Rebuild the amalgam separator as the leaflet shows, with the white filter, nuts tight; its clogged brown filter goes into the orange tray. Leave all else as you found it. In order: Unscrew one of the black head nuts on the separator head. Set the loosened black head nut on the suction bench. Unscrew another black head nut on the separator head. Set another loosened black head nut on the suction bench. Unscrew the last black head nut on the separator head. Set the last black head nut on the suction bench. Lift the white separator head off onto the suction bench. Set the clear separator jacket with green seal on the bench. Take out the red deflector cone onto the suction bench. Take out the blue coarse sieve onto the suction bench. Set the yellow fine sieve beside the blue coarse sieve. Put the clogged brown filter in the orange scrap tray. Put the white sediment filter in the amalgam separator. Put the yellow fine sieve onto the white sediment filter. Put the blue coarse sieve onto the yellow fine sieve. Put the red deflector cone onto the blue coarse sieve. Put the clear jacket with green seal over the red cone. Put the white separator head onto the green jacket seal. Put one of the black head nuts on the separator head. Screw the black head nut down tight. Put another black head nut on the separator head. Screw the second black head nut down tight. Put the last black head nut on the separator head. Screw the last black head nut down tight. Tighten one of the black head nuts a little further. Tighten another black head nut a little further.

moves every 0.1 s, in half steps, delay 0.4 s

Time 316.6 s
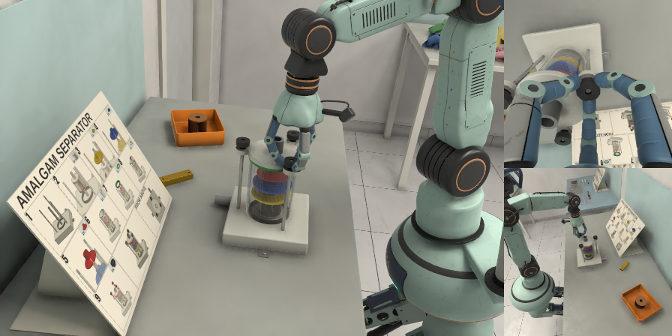C530 R530622460500600500426500433021t500482645i517507645m484511645e609543493

R499498502500574500500
R499498502500574500500
R500498500500572500500
R499498502500572500500i459484466
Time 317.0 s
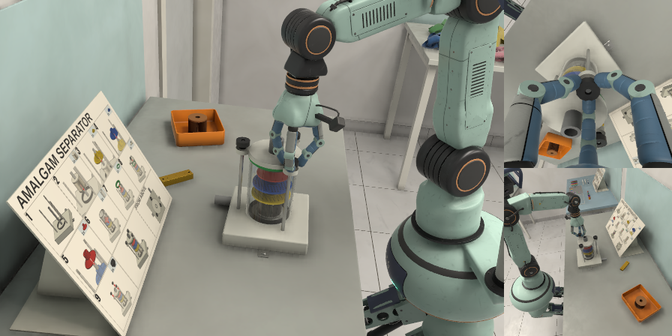C530 R530623460500600500402500482021t500482645i517507645m484511645e608543493

R499500502500574500500t500531480i460485469m535475469
R502500501500574500500t500526484i465489476m530478475
R500498503500574500500t500528483i463488473m532476472
R499498502500572500500t500531480i459486468m535474467
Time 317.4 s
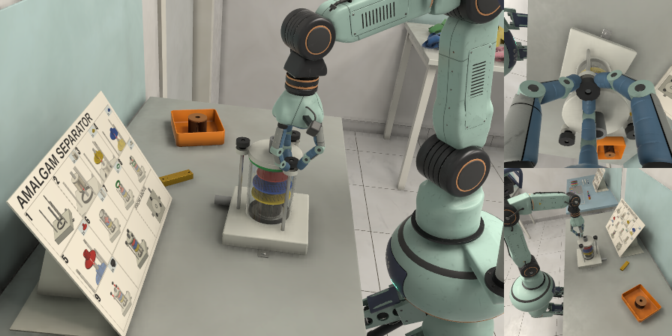C530 R530623460500600500407500536021t500482645i517507645m484511645e608543493

R499500502500564500500t500533478i458485466m536474465
R500500503500544500500m536473465
R500500500500496500500i458486466
Ri457487466
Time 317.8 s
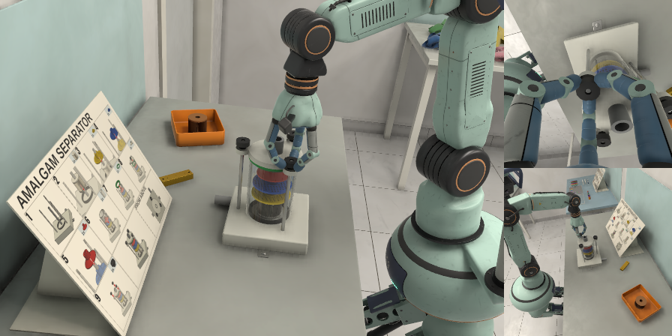C530 R530623460500600500440500580021t500482645i517507645m484511645e608543493

hold
hold
hold
R499500502500500500500t500528483i462487472m532476472
